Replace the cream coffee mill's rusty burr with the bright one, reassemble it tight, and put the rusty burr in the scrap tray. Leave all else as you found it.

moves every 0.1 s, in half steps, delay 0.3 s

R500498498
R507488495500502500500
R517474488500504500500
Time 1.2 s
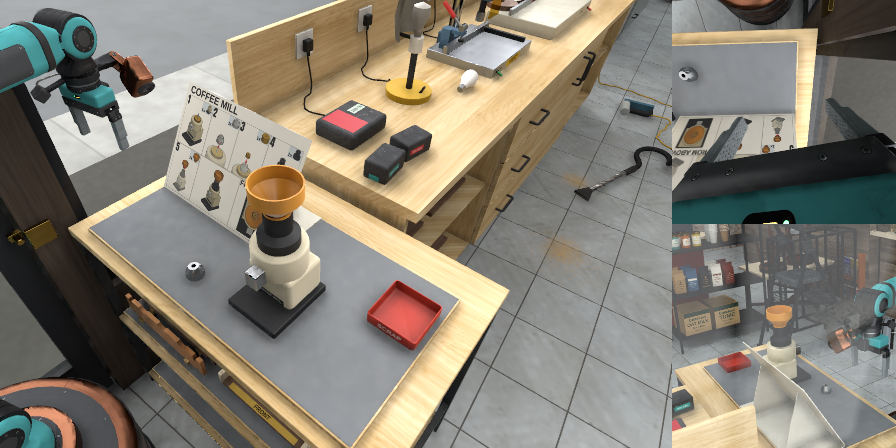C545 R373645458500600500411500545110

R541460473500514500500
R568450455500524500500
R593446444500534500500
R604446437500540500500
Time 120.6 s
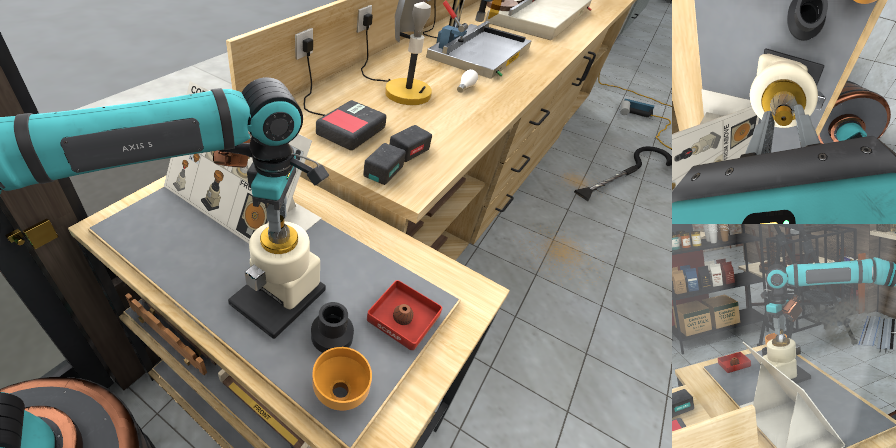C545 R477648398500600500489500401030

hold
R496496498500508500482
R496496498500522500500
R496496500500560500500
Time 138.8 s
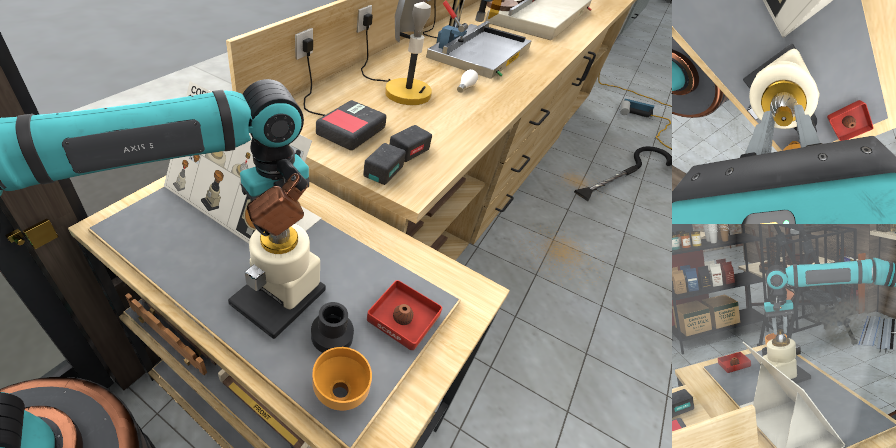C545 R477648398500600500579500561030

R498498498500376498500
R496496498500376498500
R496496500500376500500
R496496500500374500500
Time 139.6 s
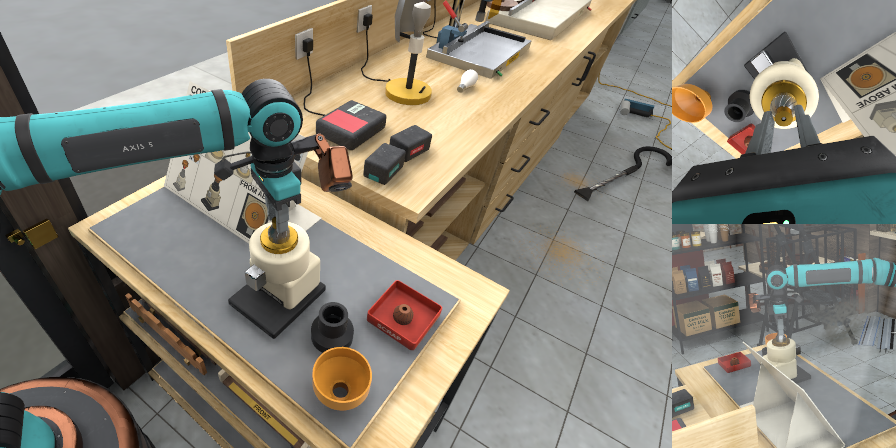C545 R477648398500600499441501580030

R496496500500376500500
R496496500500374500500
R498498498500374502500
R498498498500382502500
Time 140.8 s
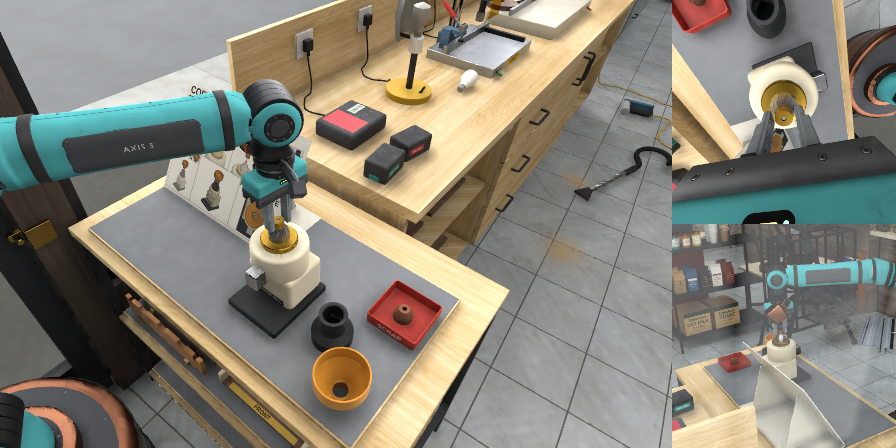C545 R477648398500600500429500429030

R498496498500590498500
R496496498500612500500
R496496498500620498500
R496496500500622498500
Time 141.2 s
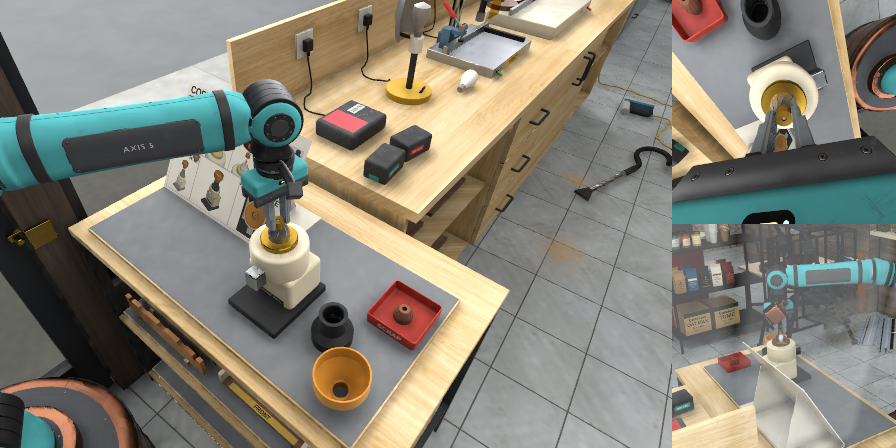C545 R477648398500600500421500439022

R496496500500622498500
R496496500500622498500
R496496498500620498500
R498496498500622498500
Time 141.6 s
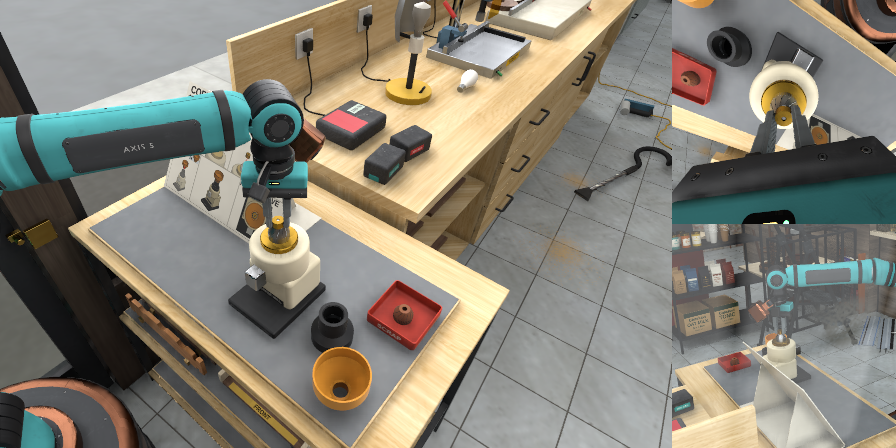C545 R477648398500600500400500506022

R498496498500622498500
R496496498500622500500
R496496498500620500500
R496496500498620500500
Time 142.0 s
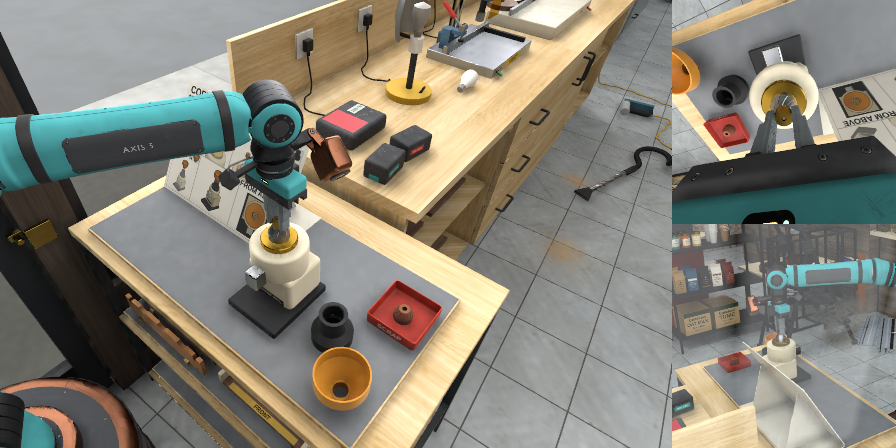C545 R477648398500600500431500572022

R496496500498622500500
R496496500500622500500
R496496498500622500500
R496496498500622500500
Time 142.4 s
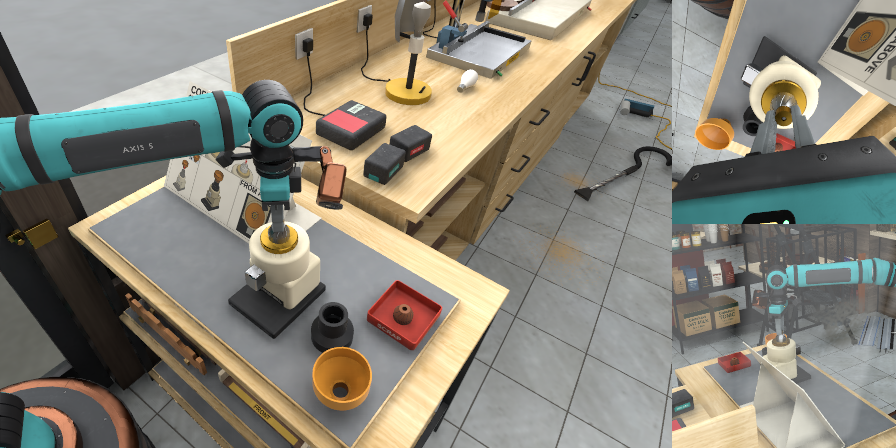C545 R477648398500600500499500600022

R496496498500620500500
R496496500500606500500
R496496500500590500500
R496496500500568500500
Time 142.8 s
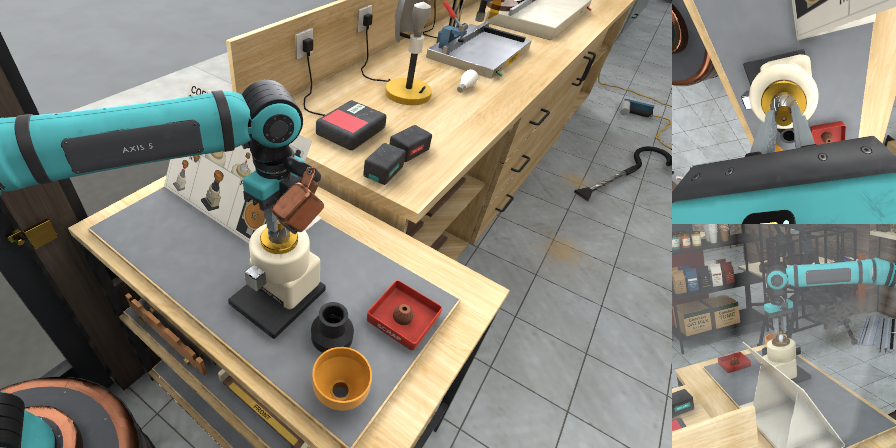C545 R477648398500600500568500574022

R496496498500548500500
R496496498500526500500
hold
hold
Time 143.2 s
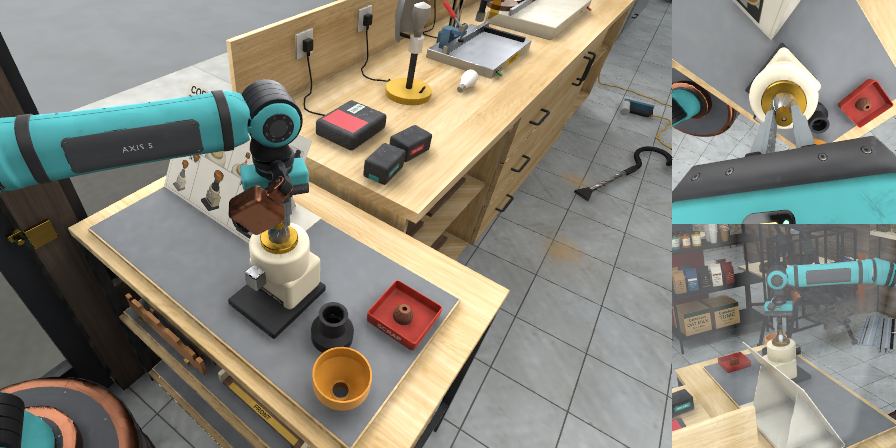C545 R477648398500600500597499525022

hold
R496498500500528500500
R496498500500556500500
R498498500500578500500
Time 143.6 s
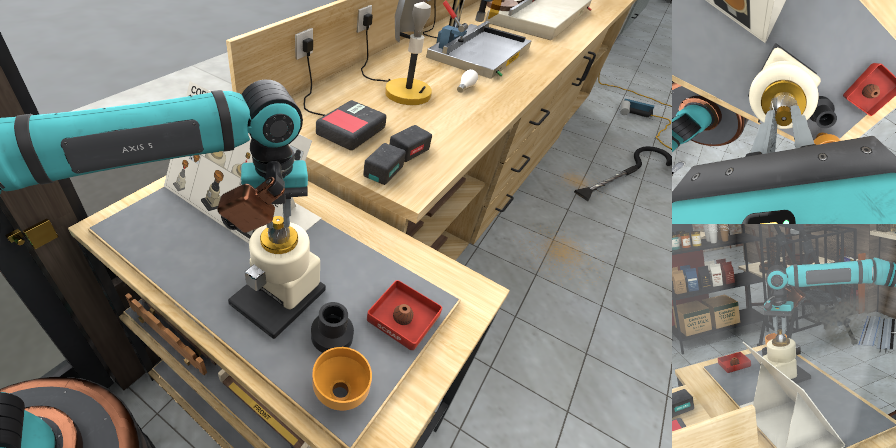C545 R477648398500600500599500513021

R498498498500584500500
R496498498500588500500
R496498498500586500500
R498498500500562500500
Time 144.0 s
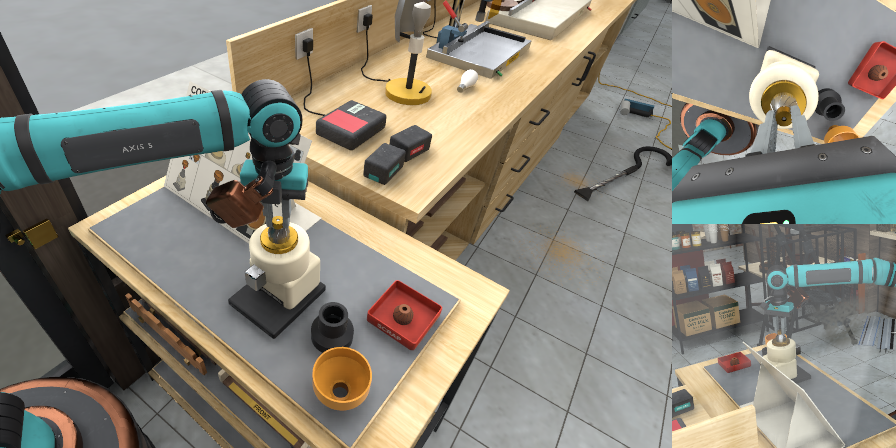C545 R477648398501600500599499487020

hold
hold
R498496500502504500500
hold
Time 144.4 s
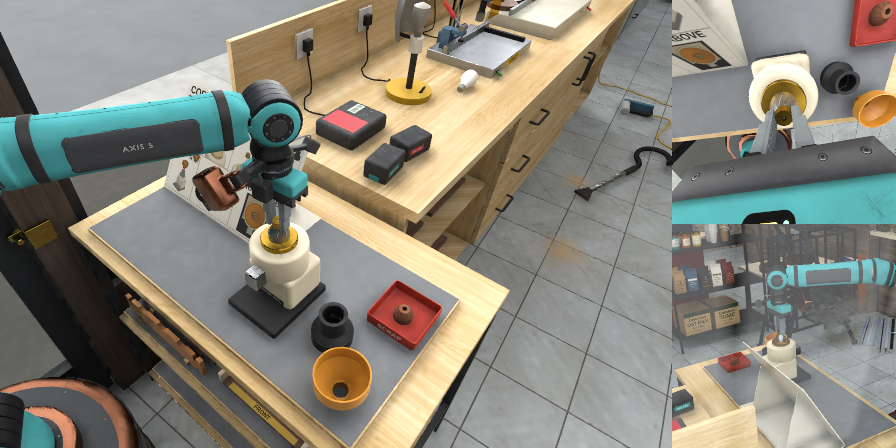C545 R477648398500600499582500442022

hold
R498498500500500500514
R498498500500500500508
hold
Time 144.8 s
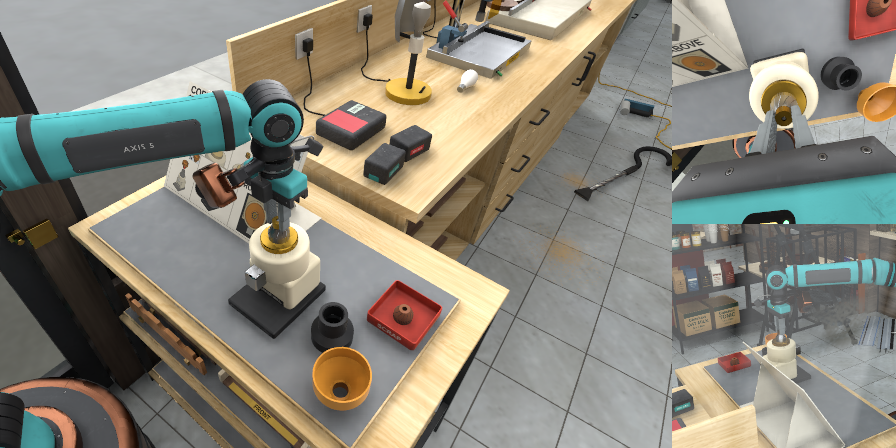C545 R477648398500600500579500439022

R496496498
R496496498500494498500
R496496498500458500500
R496496500500416500500
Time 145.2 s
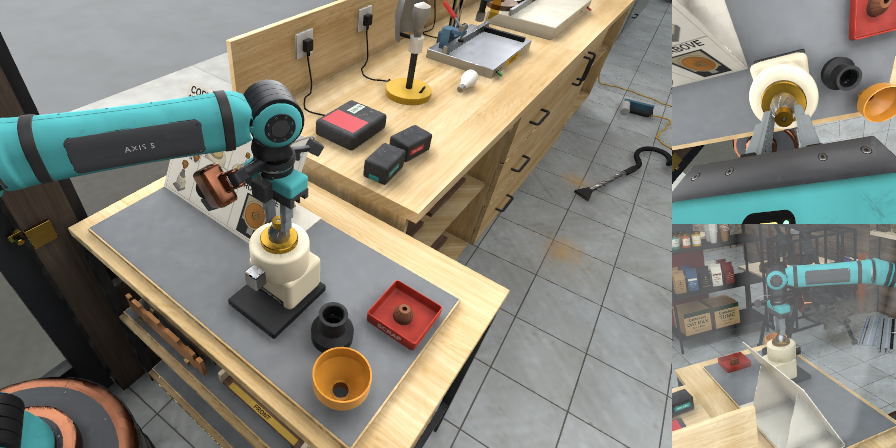C545 R477649398500600500579500439030

R498498500500386500500
R498498500500374500500
R496498500500372500500
R496496500500372500500
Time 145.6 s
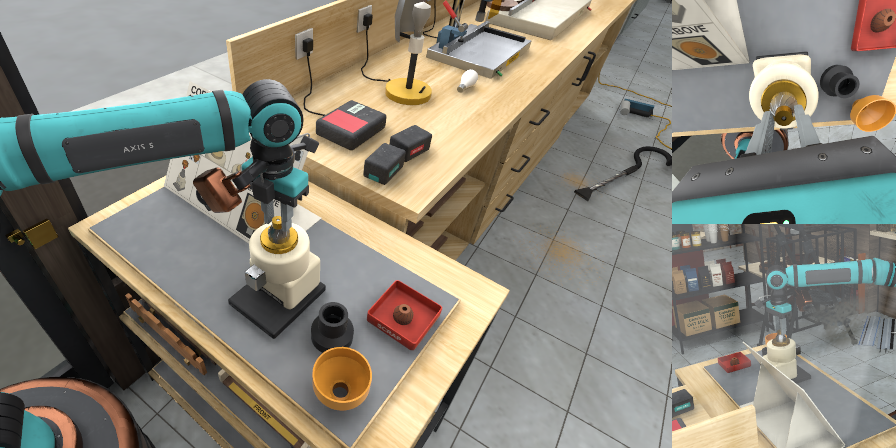C545 R477648398500600500590500457030

R496496500500374500500
R498496498500380498500
R498498498500416498500
hold
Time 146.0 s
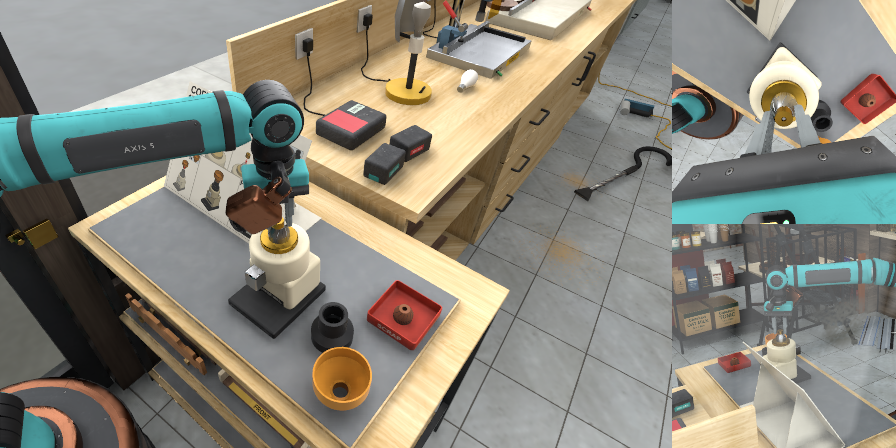C545 R477649398500600500594500533030

hold
hold
R498496500500500500500
hold
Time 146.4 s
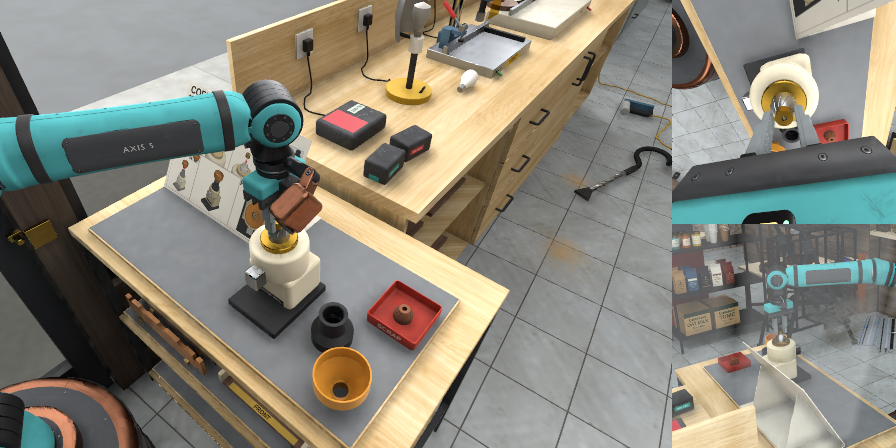C545 R477649398500600500562500578030

hold
R496498500500500500482
hold
hold
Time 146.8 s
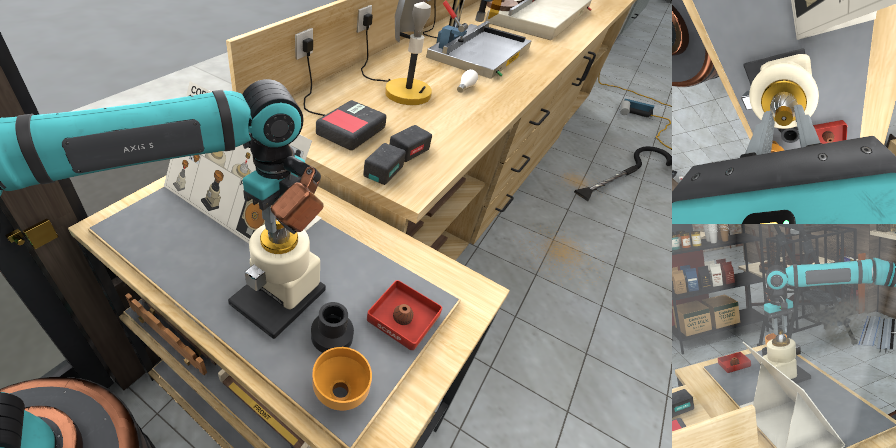C545 R477648398500600500562500579030

hold
R496498500500504500500
R496498500500526500500
R496498500500548500500
R498498498500556500500
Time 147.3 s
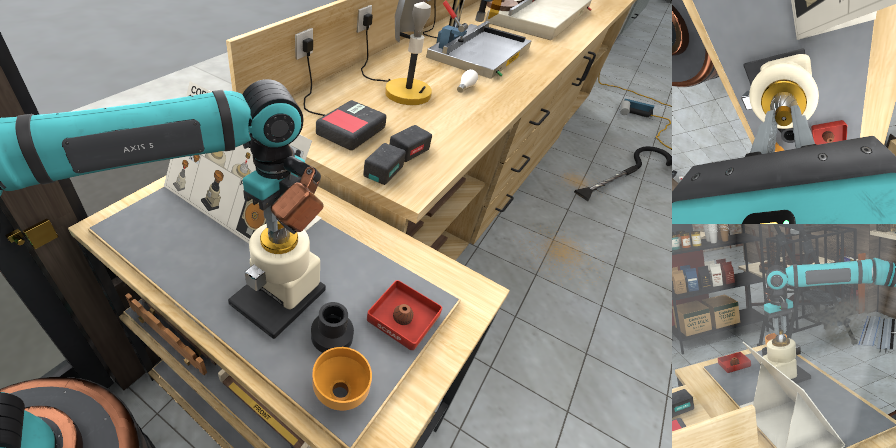C545 R477648398500600500562500579022

R498498498500548500500
R498498498500530500500
hold
hold
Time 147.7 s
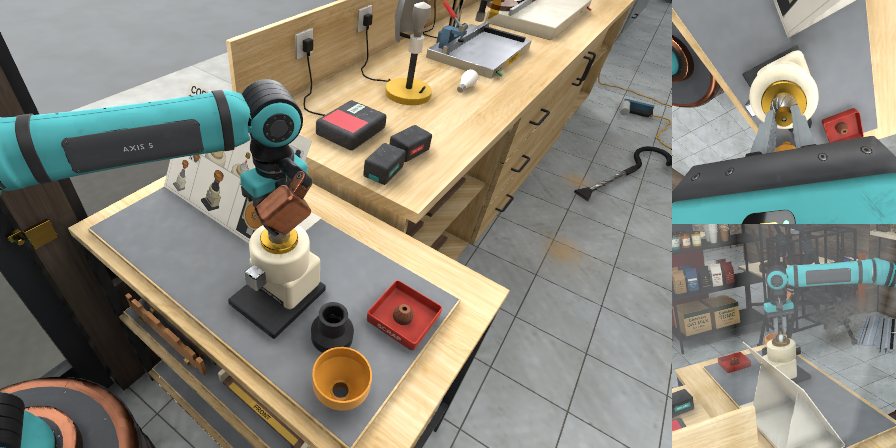C545 R477648398500600500580500561021

hold
R496498500500526500500
R496498500500550500500
R496498500500558500500
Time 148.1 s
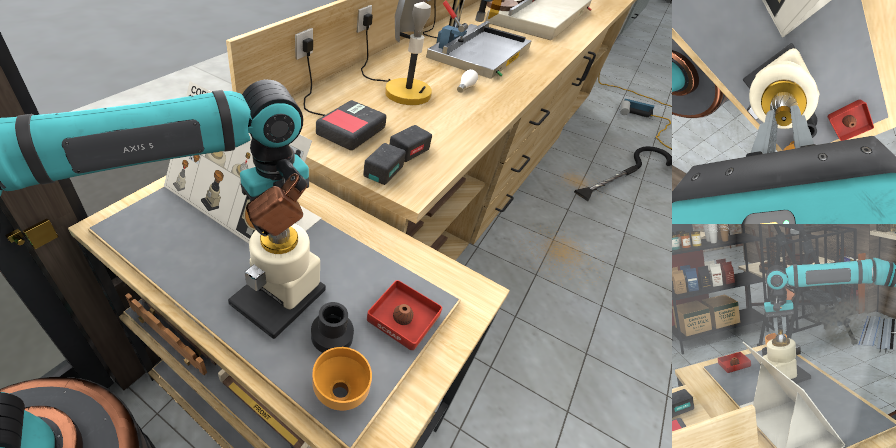C545 R477648398500600500585500553020

R498498498500552500500
R498498498500532500500
hold
R496498500500506500500
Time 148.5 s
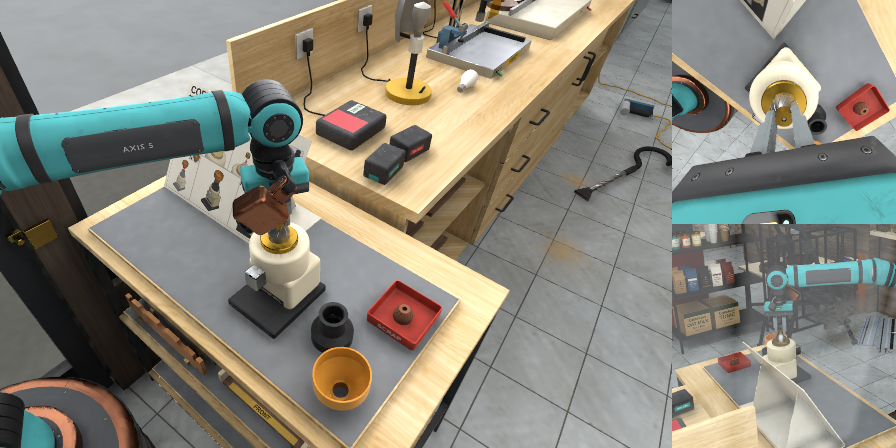C545 R477649398500600500595500531021

hold
hold
R498498500500502500516
hold
hold
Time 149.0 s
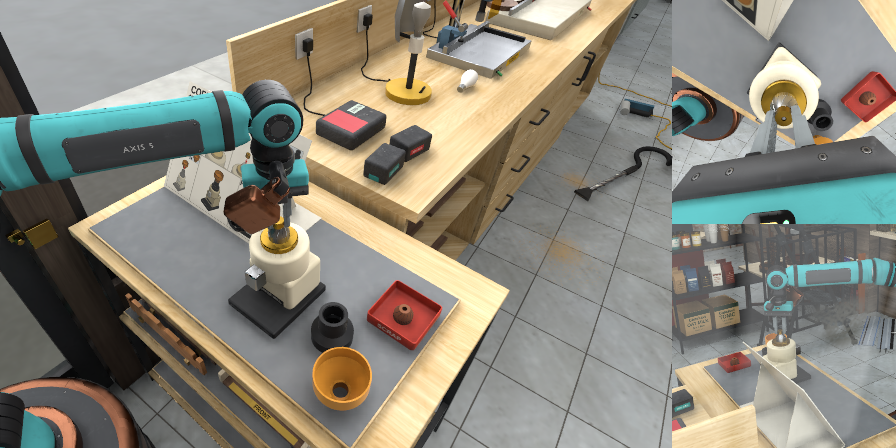C545 R477649398500600500598500522022

R496496498
R496494498
R496480498500496500500
R498468498500490500538
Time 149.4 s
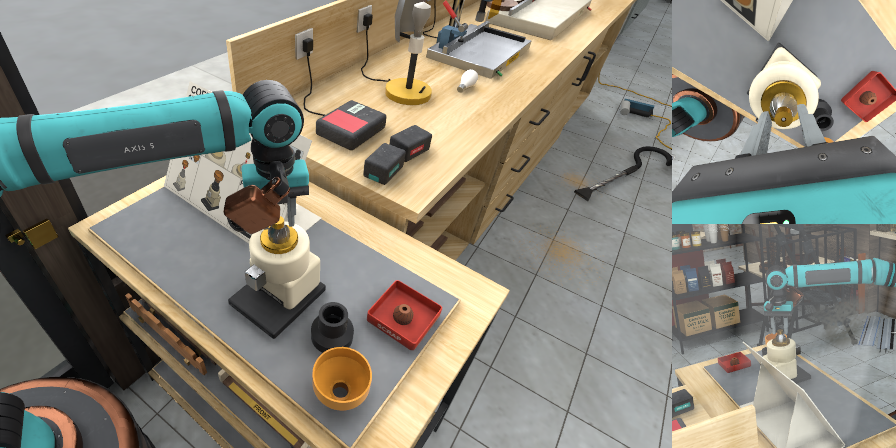C545 R477649398500600500598500521038

R507470489500482500500
R521484478500472500500
R541508458500454500500
R557524444500434500500
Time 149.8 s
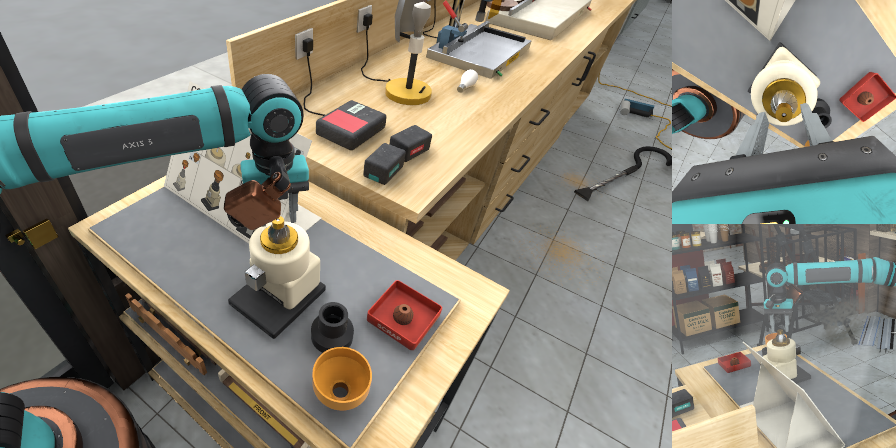C545 R477645397500600500597500524057

R564538435500418498500
R566546435500410498500
R562554437500406498500
R557558440500406500500
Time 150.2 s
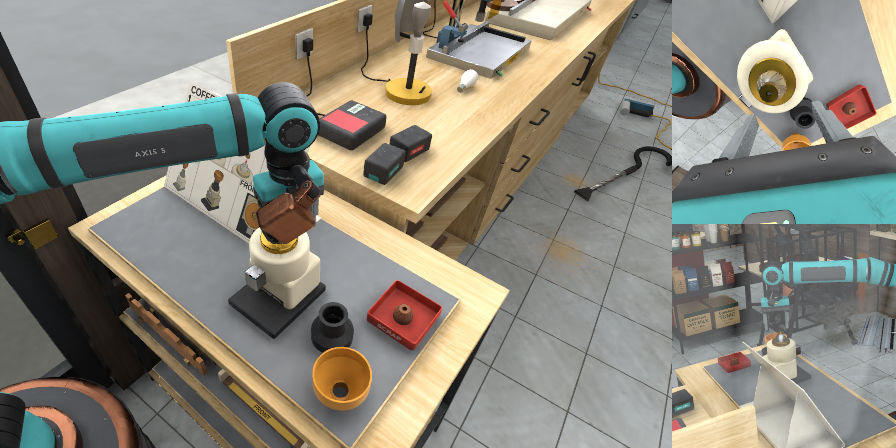C545 R485647390499600500585500553076

R555568444500406500500
R550574449500406498500
R543582457500412498500
R532584463500424498500
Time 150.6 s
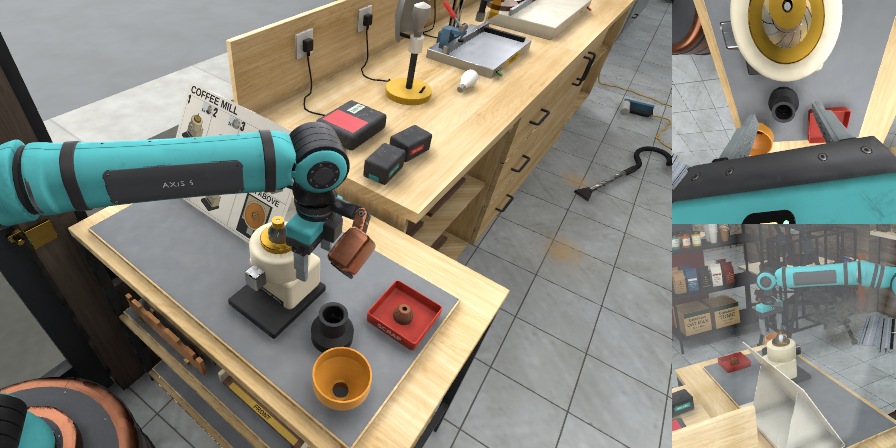C545 R497657379499600500543500590076

R519572476500444498500
R510552487500464498500
R503530494500482498500
R500516498
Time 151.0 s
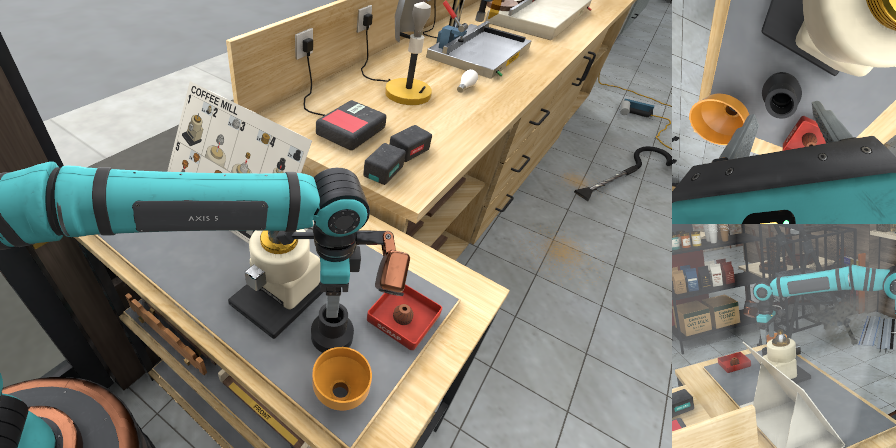C545 R504672372499600500492500600076

hold
hold
hold
hold
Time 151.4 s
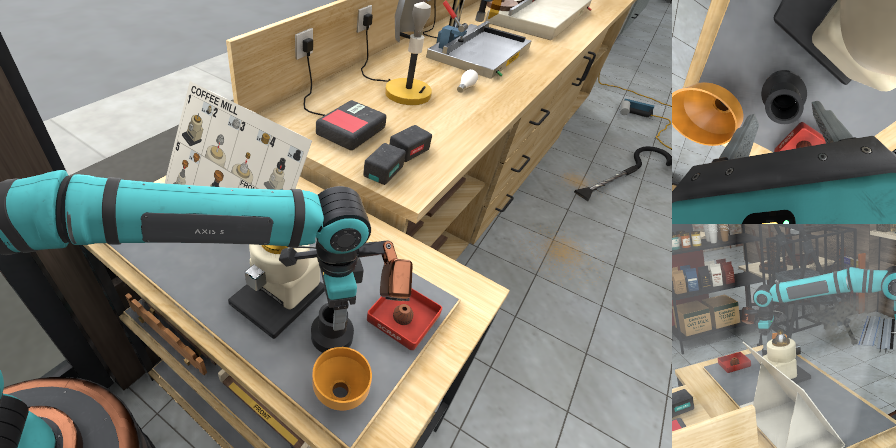C545 R505678371500600500480500598076

R496512500
R496528500
R498544500
R498548500
R498542500
R498528500
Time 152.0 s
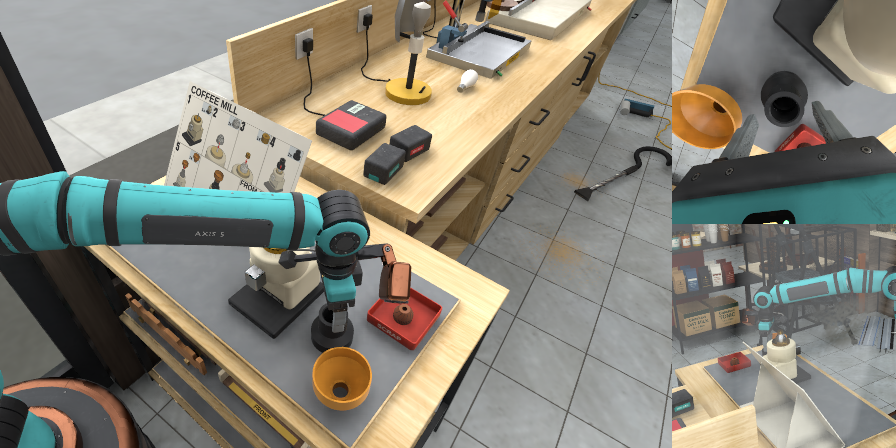C545 R505681371500600500481500598076

R496516500
R496508500
hold
R498498498
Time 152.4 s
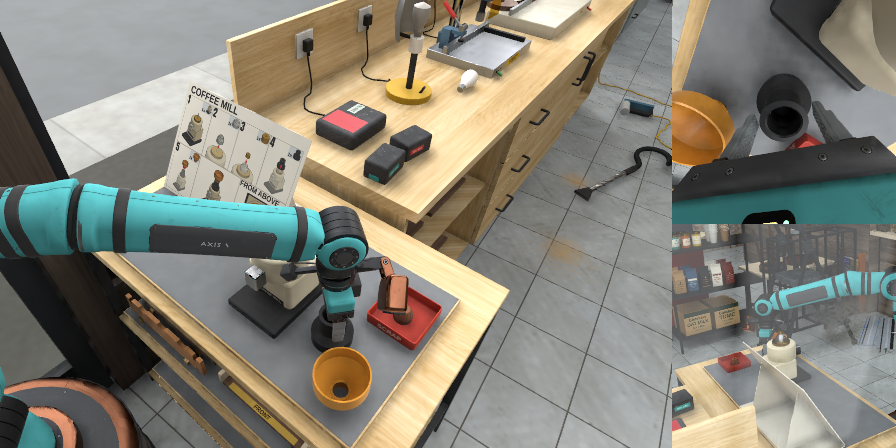C545 R505689371500600500481500598076

R498498498500500500472
hold
hold
hold
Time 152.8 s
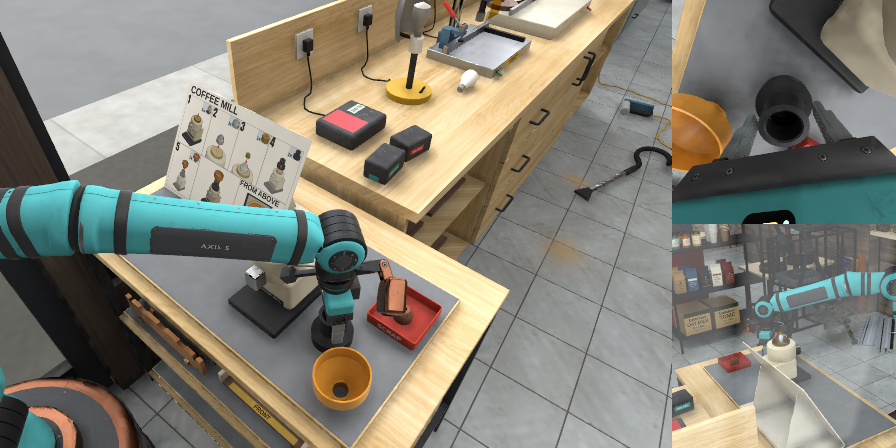C545 R505690371500600500481500598076

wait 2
R498482500500494500500
R498462500500484500500
R498430500500462500500
R496406500500440500500
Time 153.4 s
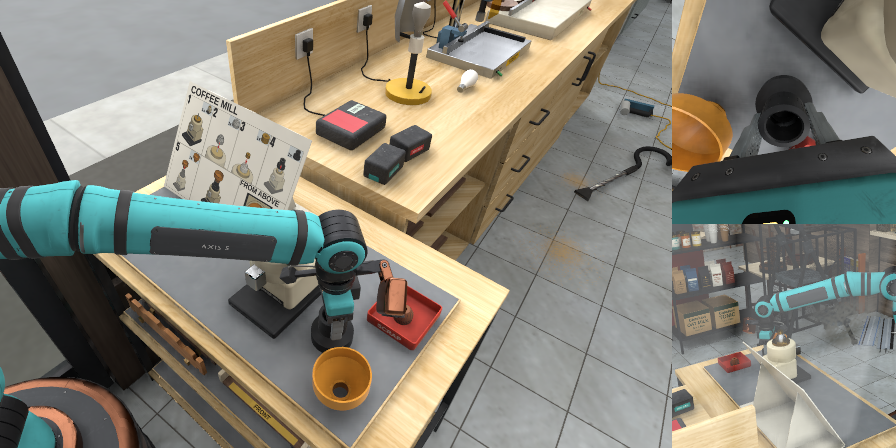C545 R505690371500600500480500598057

R496392502500422500500
R494392503500414500500
R491400505500410500500
R489406507500408500500
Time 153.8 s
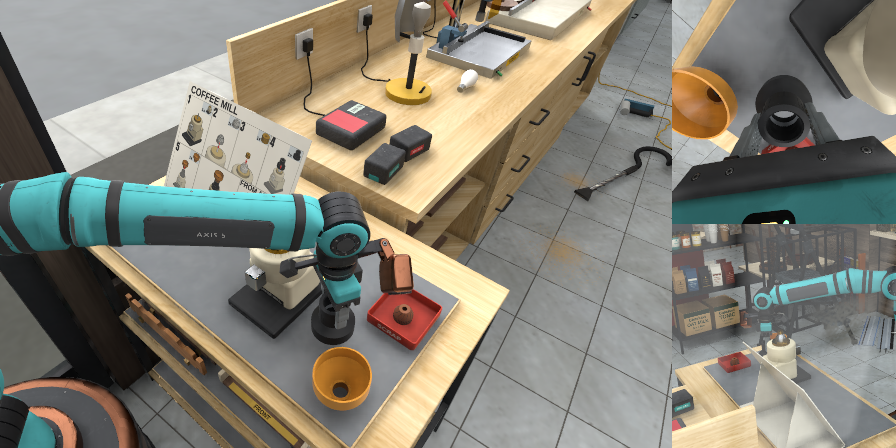C545 R505679371500600500456500590057

R489410507500408500500
R487412509500408500500
R485414510500408500500
R482416514502408500500
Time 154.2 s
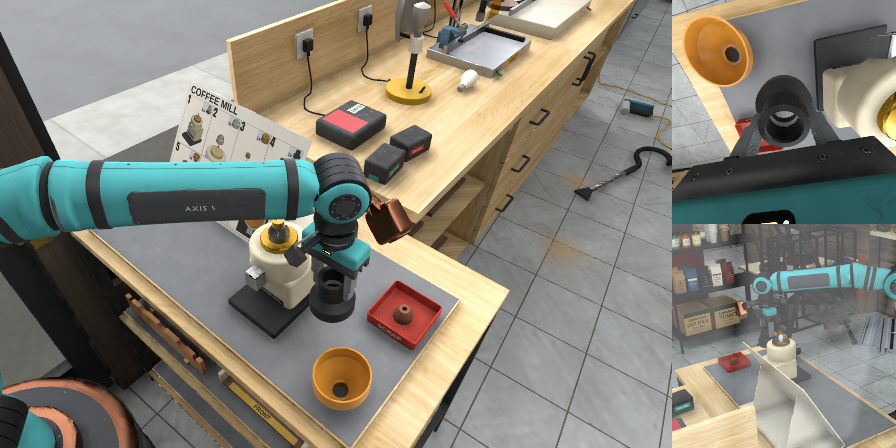C545 R504661372500600500415500552057

R478418518502408500500
R475420521500408502500
R471424525500408502500
R466428530500408500500
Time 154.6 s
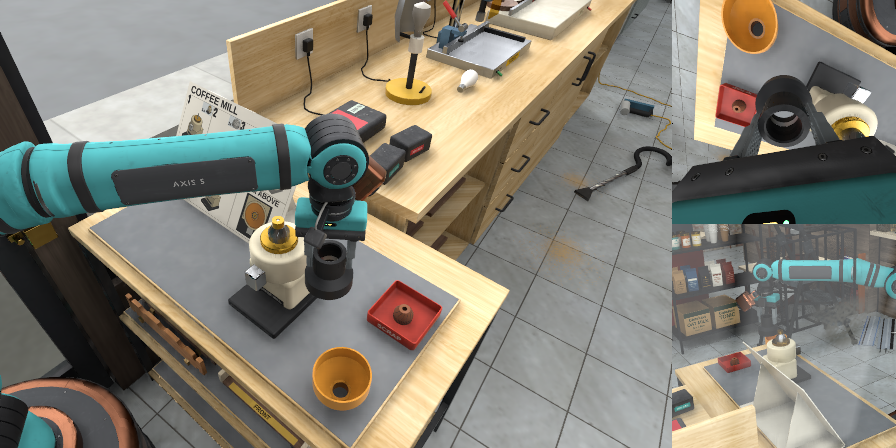C545 R502647374501600500400501498057

R458432535500408500500
R449438542500408500500
R440452551500408502500
R435468559500410502500
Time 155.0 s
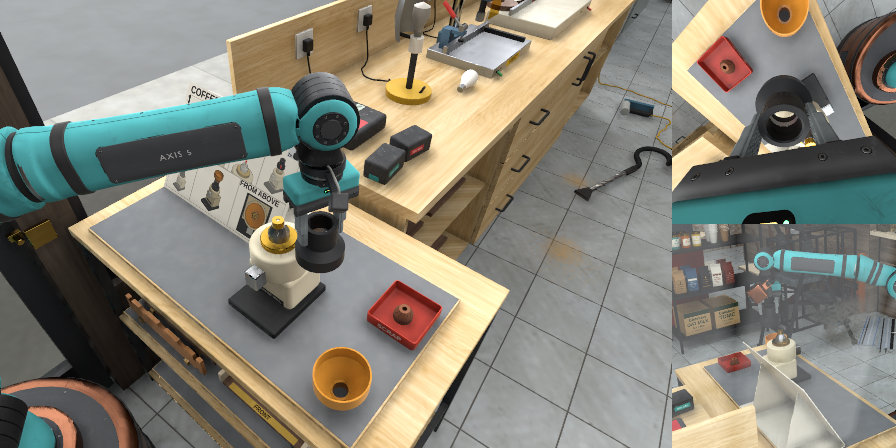C545 R497634379500600500417500444057

R430488564500416500500
R430504562500424500500
R446516548500444500500
R462516532500462500500
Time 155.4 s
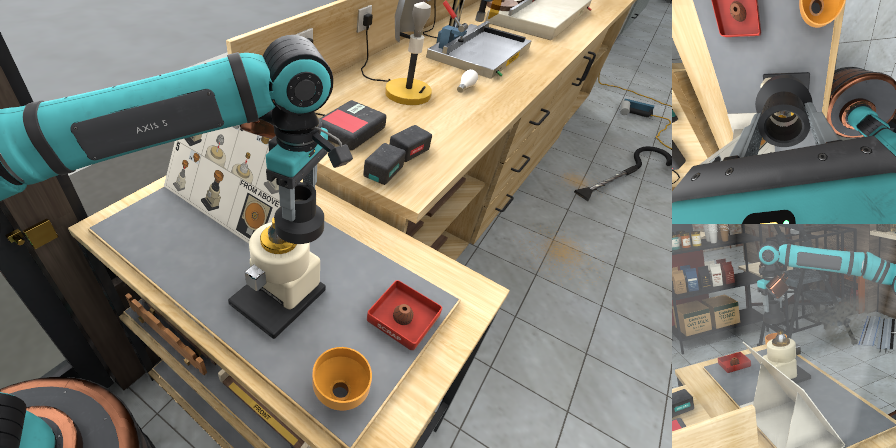C545 R487627389500600500460500408057

R480512516
R487506509500492500500
hold
R496498500
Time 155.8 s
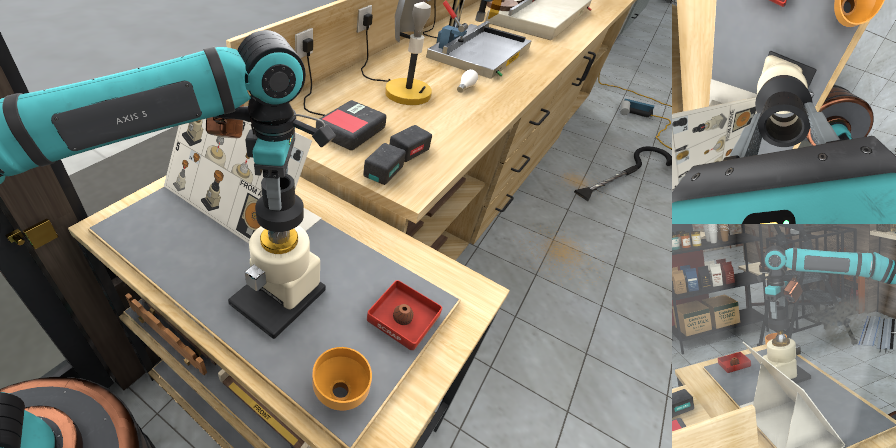C545 R478630397501600500493500400057

hold
hold
hold
R496512500
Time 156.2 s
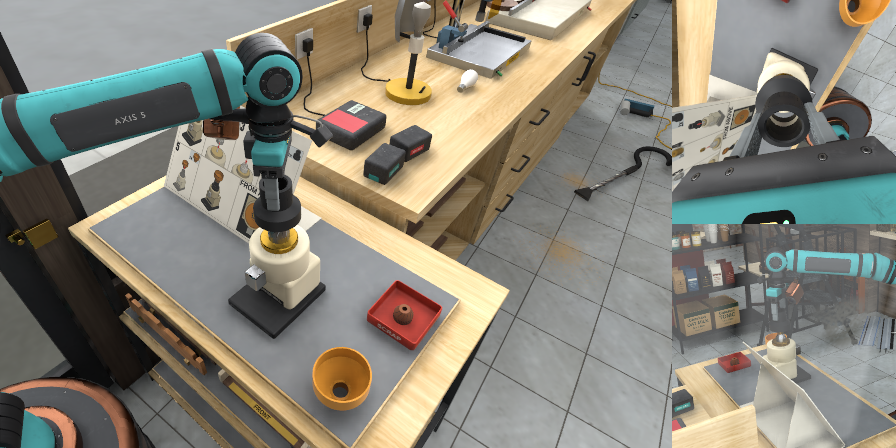C545 R477631398501600500494500400057

R496530500
R496546500
R496550500
R496548500
R496544500
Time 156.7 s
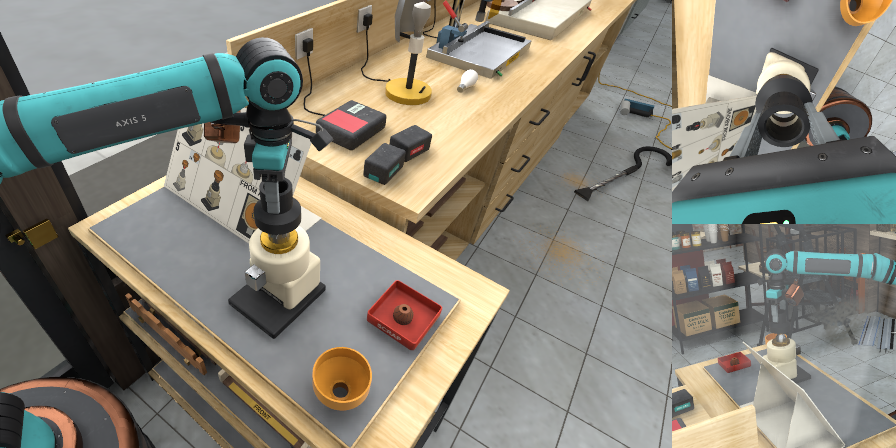C545 R477634398500600500494500400057

R498532498
R498520498
hold
R498500498500500500500
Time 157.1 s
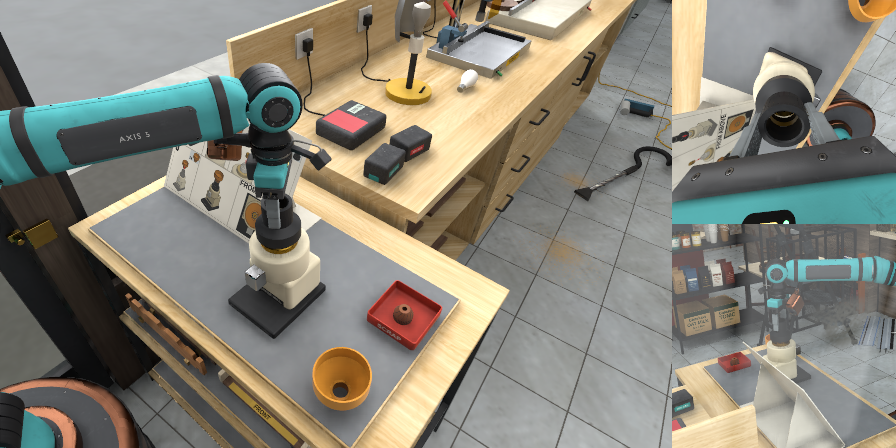C545 R477643398501600500494500400057

hold
hold
R498498500500546500500
R496498500500592500500
R496498498500626500500
